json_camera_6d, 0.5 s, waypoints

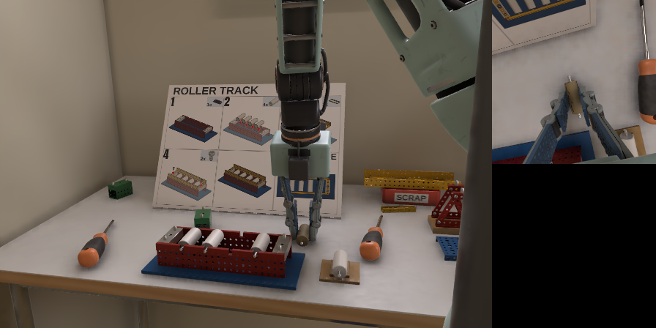R 105 117 793, 9 88 46, 97 2 -22, 21. Base. Camera 347, -3 -97 -26
{"arm": {"position": [0.105, 0.117, 0.793], "rotation": [0.209, -0.469, 0.858, 0.974, 0.022, -0.225], "gripper": 0.021}, "base": [0.000, 0.000, 0.000]}

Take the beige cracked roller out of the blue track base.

{"arm": {"position": [0.105, 0.117, 0.792], "rotation": [0.209, -0.468, 0.859, 0.974, 0.022, -0.225], "gripper": 0.040}, "base": [0.000, 0.000, 0.000]}
